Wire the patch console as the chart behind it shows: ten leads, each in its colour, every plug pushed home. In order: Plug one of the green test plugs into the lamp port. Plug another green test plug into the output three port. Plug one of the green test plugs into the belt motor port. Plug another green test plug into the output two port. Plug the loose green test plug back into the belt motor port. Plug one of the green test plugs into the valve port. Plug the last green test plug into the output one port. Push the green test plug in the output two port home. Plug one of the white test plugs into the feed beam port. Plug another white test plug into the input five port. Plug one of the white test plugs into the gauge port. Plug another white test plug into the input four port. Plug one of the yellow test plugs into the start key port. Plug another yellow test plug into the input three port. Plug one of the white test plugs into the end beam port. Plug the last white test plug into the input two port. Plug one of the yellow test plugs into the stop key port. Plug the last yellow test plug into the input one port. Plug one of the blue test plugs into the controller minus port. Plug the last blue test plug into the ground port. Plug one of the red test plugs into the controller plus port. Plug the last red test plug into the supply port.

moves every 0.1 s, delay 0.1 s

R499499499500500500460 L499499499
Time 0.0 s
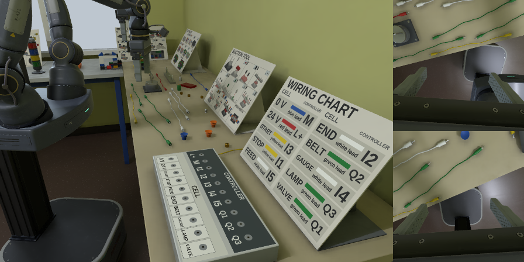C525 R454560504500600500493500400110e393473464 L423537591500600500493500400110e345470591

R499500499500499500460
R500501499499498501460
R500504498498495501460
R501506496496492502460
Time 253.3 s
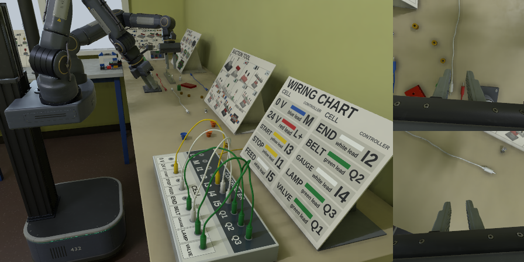C525 R452588567541588522569485429025e386470543 L466581634507597477404500472026e389521676

R512505497488493504500 L489495529512500503500
R514507497486492505500e495529551 L487495533513500504500
R514508497485492506500 L487497532511501504500
R514508496485491506500 L489497525509501503500
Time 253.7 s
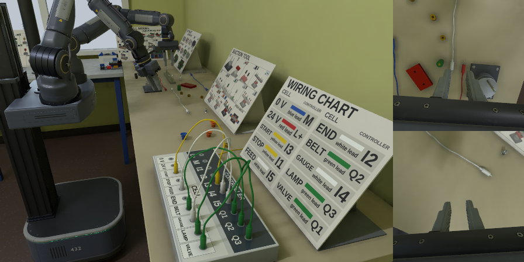C525 R459590566533594508578477442025e381482567 L461579648502600494404500473026e386515675

R513507496486491505500 L493498517506500502500
R513506496486491505500 L496498508504500501500
R513505497485491506500 L498499503
R514504498486491506500
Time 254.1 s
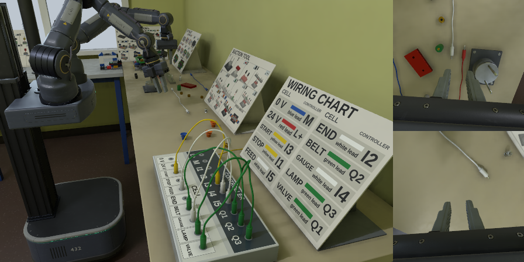C525 R464593565525596491587474458025e385493578 L459579653500600500404500473026e384513675

R514505498486491505500 L499499499
R515506497486491505500
R515506496486491505500
R515505497486491505500e513529514
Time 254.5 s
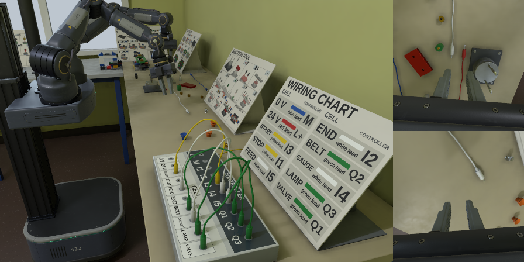C525 R470595565521595477593473473025e388500583 L459579654500600500404500473026e384513675

R514505499486491505500
R514505499485491506500
R515505498485491506500
R515504497486491505500
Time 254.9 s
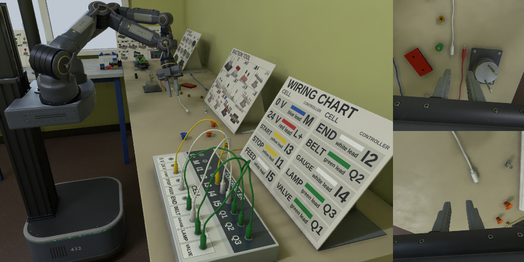C525 R476598564517590459597478491025e393512588 L459579654500600500404500473026e384513675

R515504497486491505500
R514504497486491505500
R515504497485491506500
R516504498486491505500
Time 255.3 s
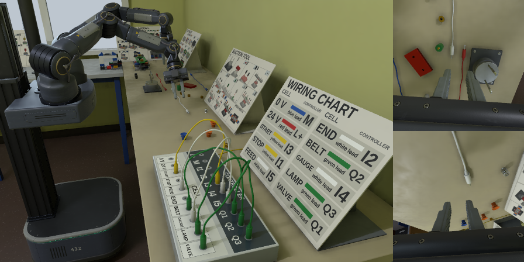C525 R483600564517580442599486509025e400524590 L459579653500600500404500473026e384513675

R517504498486491505500
R515503499487492505500
R514502498488493504500
R511501498491494503500
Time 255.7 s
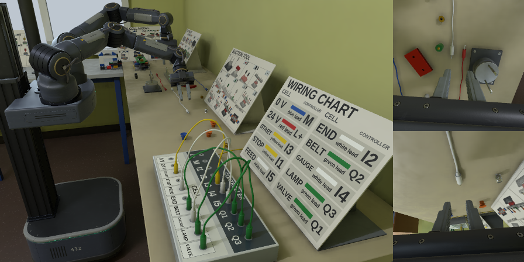C525 R490601563519568429597497523025e406534589 L459579653500600500404500473026e384513675

R506501499494496502500
R502501499497498501500
hold
hold
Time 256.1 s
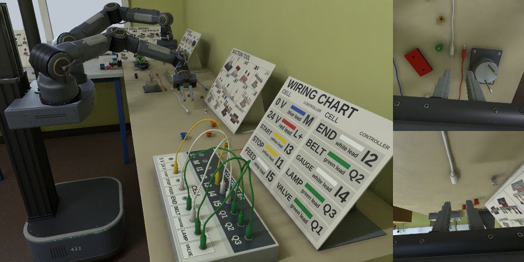C525 R492602563520564426596500526025e408538589 L459579653500600500404500473026e384513675

R500499499500500500503
R499501499
R498504499
R497509498e499508501
R497512498500499500495
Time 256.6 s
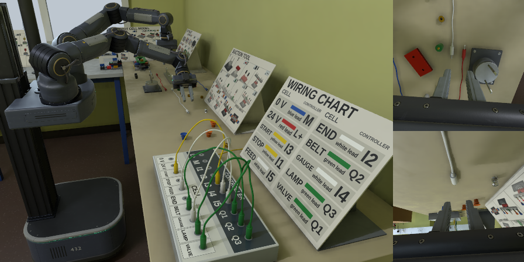C525 R492603563520564426596500526028e408539589 L459579653500600500404500473026e384513675

R497516498
R496517498
R497516499501500500505
R498513499
